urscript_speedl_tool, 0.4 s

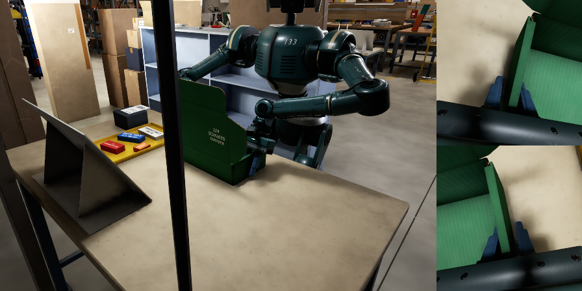R -86 503 1028, -27 92 -29, -72 0 69, 24. L 95 504 855, -28 92 -29, -74 -1 68, 24. Base. Camera 527, 0 43 90, 100 1 0

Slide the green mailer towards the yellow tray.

speedl(in_tool([0.009, 0.000, -0.019, 0.00, 0.02, 0.00]), a=5) # right
rq_move(177) # right
speedl(in_tool([0.008, -0.001, -0.018, 0.00, 0.01, 0.00]), a=5) # left
rq_move(177) # left
set_base([0.000, 0.000, 0.000])
